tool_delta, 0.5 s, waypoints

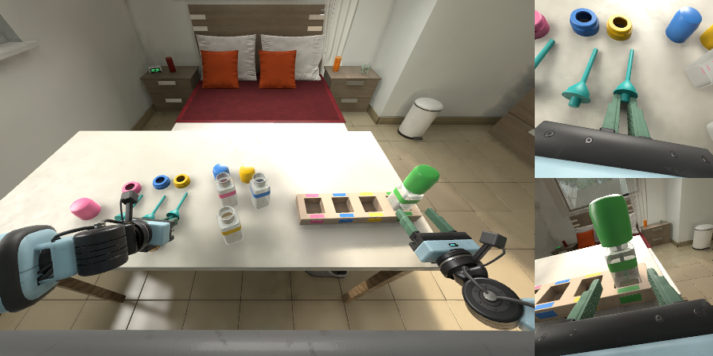R 396 440 259, -3 18 98, 100 1 3, 72. L -281 490 264, 6 75 66, 100 0 -9, 13. Base. Head 0 49. Camera 512, 0 75 66, 100 0 0

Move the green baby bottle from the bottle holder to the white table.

R501500528 L500500500500500500515 B500500500
